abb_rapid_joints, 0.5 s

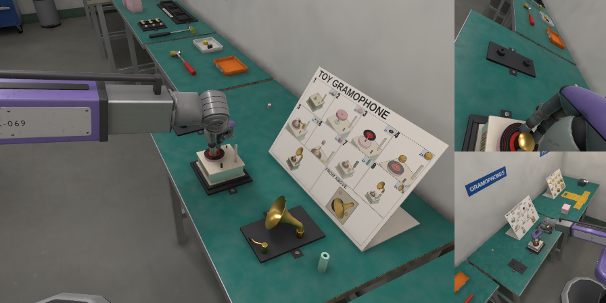R joints 3 78 108 36 -64 -75, 666 69 85, -1 0 -100, 51 86 -1, 16, tips 15 32 121, 24 64 122, 5 62 122, -8 29 71, -16 30 61. Torso joints 712. Base. Camera 375 -658 692, 33 71 -62, 91 -42 -1
MoveAbsJ [3.5,77.7,108.3,36.2,-64.3,-74.5], vmax, fine, tool0;
g_MoveTo 15.5;
Set_thumb [14.9,32.1,121.1];
Set_index [23.8,63.6,122.5];
Set_middle [5.4,61.7,121.7];
Set_ring [-8.0,29.1,70.5];
Set_little [-16.2,30.2,60.8];
Set_torso [712.0];
Set_base [0.0,0.0,0.0];

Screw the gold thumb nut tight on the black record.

MoveAbsJ [-6.3,76.1,42.5,-7.0,-39.9,11.4], vmax, fine, tool0;
g_MoveTo 0.8;
Set_thumb [17.5,51.0,113.8];
Set_index [21.9,52.5,119.4];
Set_middle [5.5,52.9,118.8];
Set_ring [-8.0,28.3,65.3];
Set_little [-16.4,30.4,58.4];
Set_base [-0.2,0.1,0.0];
